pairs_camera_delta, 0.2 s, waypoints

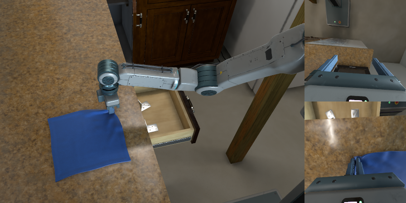R -162 31 1183, -6 62 78, 32 76 -57, 5. L 264 452 454, -6 62 78, 27 76 -59, 110. Camera 1143, 6 -62 -78

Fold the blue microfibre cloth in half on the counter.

R: position x=+15 y=-5 z=-55 rotation rx=-0.3 ry=-4.8 rz=+3.7 grip=-5 | L: position x=+0 y=+0 z=+0 rotation rx=+0.0 ry=+0.0 rz=+0.0
